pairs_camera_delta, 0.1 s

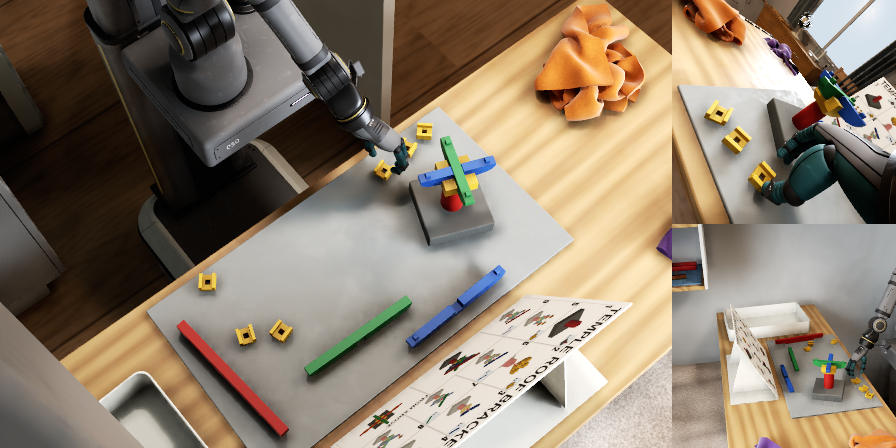R 87 -117 1589, 3 45 89, 85 46 -26, 35, tips 13 15 104, 18 63 106, 3 63 106. Camera 2268, -3 -45 -89

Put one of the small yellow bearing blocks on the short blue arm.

position x=+0 y=+2 z=+4 grip=+7 thumb thumb_x=+0 thumb_y=-4 thumb_z=+0 index index_x=+0 index_y=+3 index_z=+0 middle middle_x=+0 middle_y=+3 middle_z=+0
